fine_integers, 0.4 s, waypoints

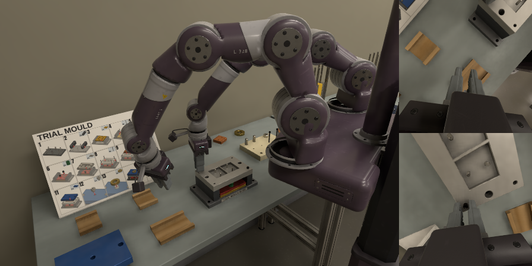R 424 149 102, 0 0 -100, -86 51 0, 14. L 393 335 148, 12 -39 -91, -96 -30 0, 14. Base. Camera -158 729 644, 63 -64 -44, -73 -68 -5
42376,14946,10213,-15489,27305,17,1429,39308,33514,14826,22930,-16889,4917,1433,0,0,0

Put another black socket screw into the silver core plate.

42308,13706,11862,-17291,26228,6,1829,39296,33505,14835,22932,-16891,4919,1433,6,-16,6
